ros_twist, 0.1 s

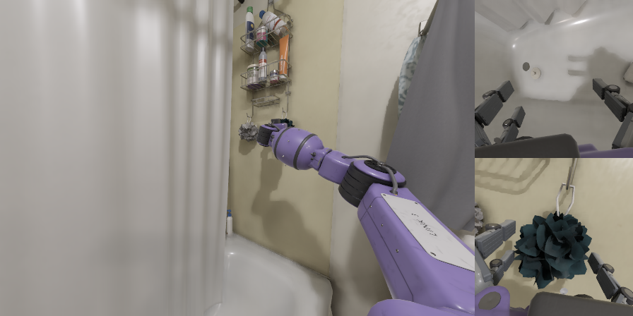R 625 -845 1091, 16 -98 14, -99 -17 0, 128. L 603 40 363, 43 35 -83, 17 -94 -31, 128. Head -50 5. Camera 281 -70 1025, 64 -76 -9, -77 -64 0

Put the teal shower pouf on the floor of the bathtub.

right_twist: {linear: {x: 0.000, y: 0.000, z: 0.000}, angular: {x: 0.00, y: 0.00, z: 0.00}}
right_gripper: {position: 0.090}
left_twist: {linear: {x: 0.000, y: 0.000, z: 0.000}, angular: {x: 0.00, y: 0.00, z: 0.00}}
left_gripper: {position: 0.128}
head: {pan: 0.00, tilt: 0.00}
